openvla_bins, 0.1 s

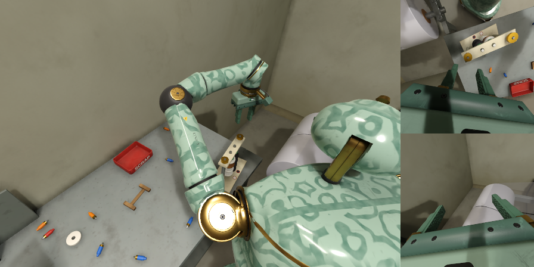R 579 -59 914, 10 -40 91, 99 6 -9, 110. L 173 -59 816, -1 72 69, -93 25 -27, 43. Base. Camera 1594, 1 -72 -69

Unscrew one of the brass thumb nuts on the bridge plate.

128 128 128 128 128 128 255 128 128 128 127 136 134 99 128 128 128
